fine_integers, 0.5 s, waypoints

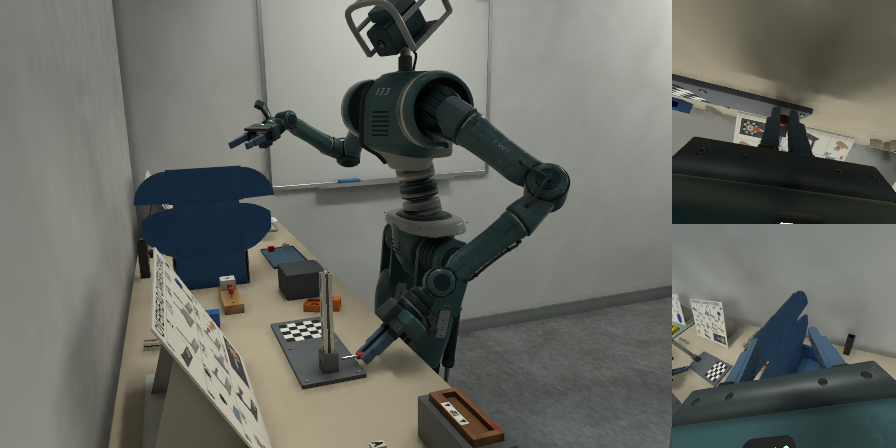R 446 -288 408, 81 51 -30, 53 -85 0, 66. L 331 449 28, 78 -2 -63, 1 100 -3, 12. Base. Camera 687 1405 526, -30 -93 -22, -95 31 -3
44567,-28788,40840,-22103,-6351,-16215,6550,33083,44930,2827,-99,22527,-360,1168,0,0,0

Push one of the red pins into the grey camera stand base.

44526,-28797,40857,-22099,-6346,-16217,6550,34893,44972,2800,-353,22649,-337,39,10,1,6
